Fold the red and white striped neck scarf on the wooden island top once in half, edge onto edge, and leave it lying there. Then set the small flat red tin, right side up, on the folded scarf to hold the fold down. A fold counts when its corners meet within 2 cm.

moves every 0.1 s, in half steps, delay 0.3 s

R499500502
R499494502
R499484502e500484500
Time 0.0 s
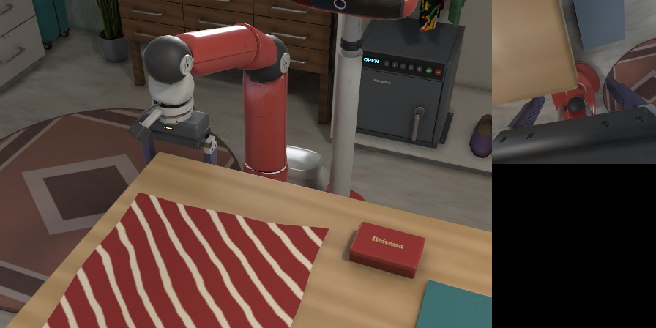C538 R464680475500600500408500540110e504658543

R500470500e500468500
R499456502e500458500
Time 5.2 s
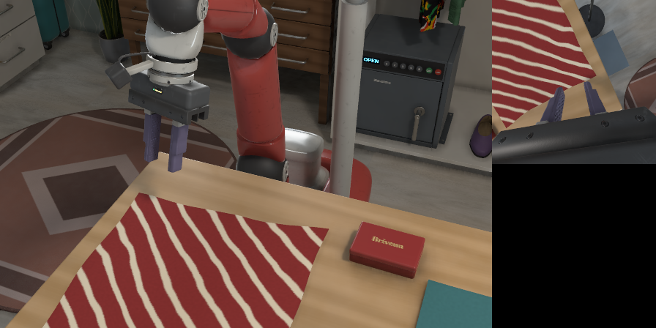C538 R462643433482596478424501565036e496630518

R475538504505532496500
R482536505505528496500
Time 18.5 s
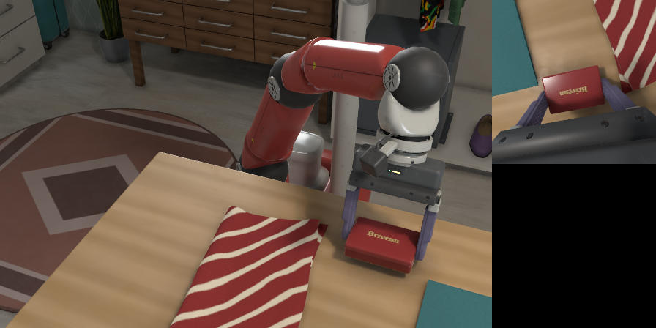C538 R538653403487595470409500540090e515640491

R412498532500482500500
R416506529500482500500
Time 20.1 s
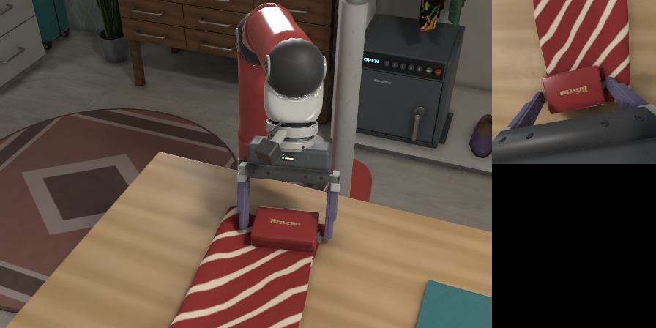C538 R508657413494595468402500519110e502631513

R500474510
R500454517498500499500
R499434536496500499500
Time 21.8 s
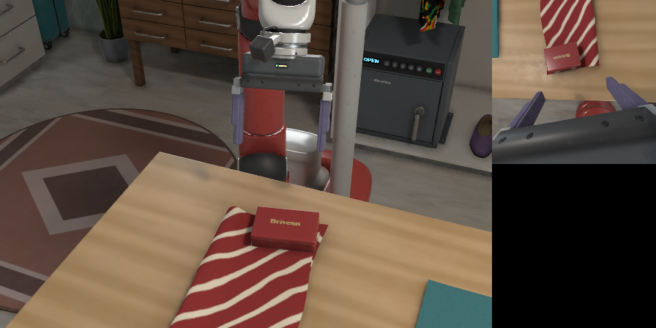C538 R506636434493591460402500519110e502629531

hold
hold
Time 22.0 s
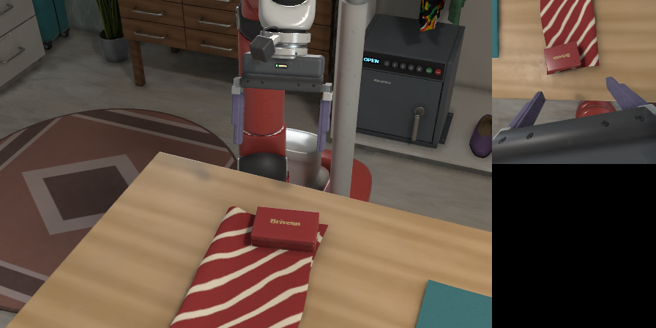C538 R506636434493591460402500519110e502629531

hold
hold
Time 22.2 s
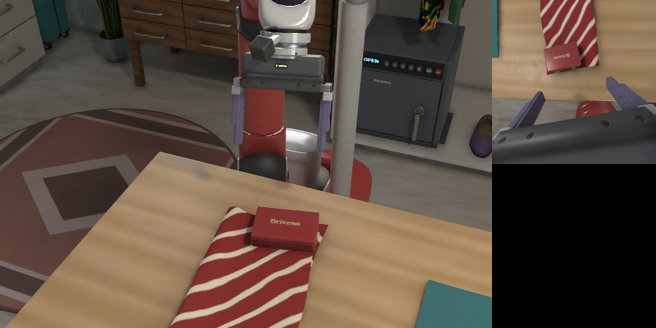C538 R506636434493591460402500519110e502629531

hold
hold
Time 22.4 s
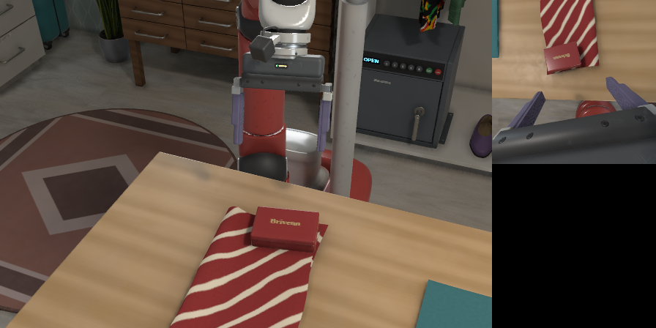C538 R506636434493591460402500519110e502629531

done
